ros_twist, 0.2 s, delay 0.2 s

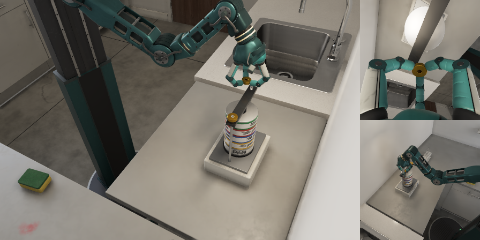R 588 243 297, 0 0 -100, -97 -23 0, 24, tips 0 -22 135, 18 10 135, -17 10 135. Base. Camera 1064 -404 932, -56 43 -71, 66 74 -7

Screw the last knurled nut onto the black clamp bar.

twist: {linear: {x: 0.002, y: 0.006, z: -0.002}, angular: {x: 0.00, y: 0.02, z: 0.02}}
gripper: {position: 0.009}
thumb: {thumb_x: 0.000, thumb_y: 0.000, thumb_z: 0.000}
index: {index_x: 0.000, index_y: 0.000, index_z: 0.000}
middle: {middle_x: -0.009, middle_y: 0.004, middle_z: 0.004}
cmd_vel: {linear: {x: 0.000, y: 0.000}, angular: {z: 0.00}}
